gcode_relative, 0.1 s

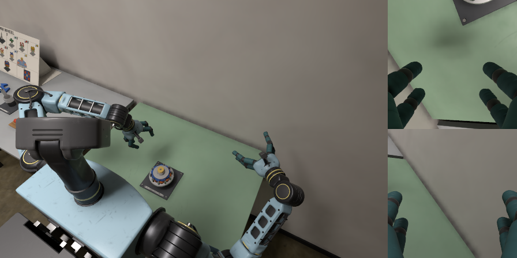R 518 -277 314, 66 72 -20, 72 -55 42, 112, tips 19 -66 131, 19 66 131, -19 66 131, -19 -66 131. L 425 184 176, 37 -6 -93, -85 38 -37, 69, tips 19 43 131, 19 -43 131, -19 -43 131, -19 43 131. Base. Camera -54 -334 997, 59 31 -75, 50 -87 3

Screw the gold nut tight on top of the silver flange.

T2 G91 G1 X1.2 Y1.6 Z0.4 A-0.3 B0.2 C0.8 S69.6
